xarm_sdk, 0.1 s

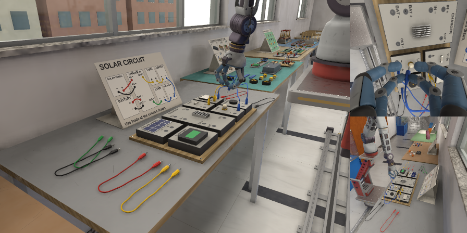R 510 -227 169, 17 -2 -98, 98 -10 17, 22, tips 18 -20 130, 18 18 128, -18 7 143, -18 -15 146. Base. Camera 128 772 451, 51 -78 -37, -84 -54 -1
arm.set_servo_cartesian([509.9, -226.8, 168.9, 170.0, 0.0, 84.3])
arm.set_gripper_position(148)
arm.move_thumb(18.4, -19.8, 130.5)
arm.move_index(18.4, 18.2, 127.9)
arm.move_middle(-18.4, 6.8, 143.1)
arm.move_ring(-18.4, -15.4, 146.5)
base.move(0.0, 0.0, 0.0)

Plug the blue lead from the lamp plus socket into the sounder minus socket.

arm.set_servo_cartesian([507.0, -234.8, 169.0, 171.1, 2.7, 84.8])
arm.set_gripper_position(149)
arm.move_thumb(18.4, -20.5, 130.3)
arm.move_index(18.4, 17.4, 127.9)
arm.move_middle(-18.4, -5.1, 137.4)
arm.move_ring(-18.4, -2.8, 141.5)
